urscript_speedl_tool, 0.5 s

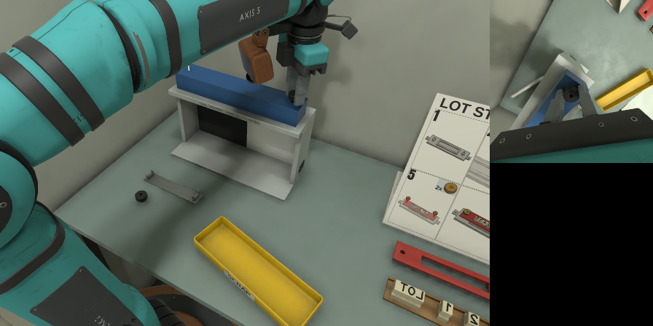R 111 378 597, 0 100 0, 37 0 -93, 27. Camera 627, 1 69 72, 100 -2 0

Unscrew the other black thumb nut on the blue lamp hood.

speedl(in_tool([0.000, 0.000, 0.000, 0.00, 0.00, 0.22]), a=5)
rq_move(158)
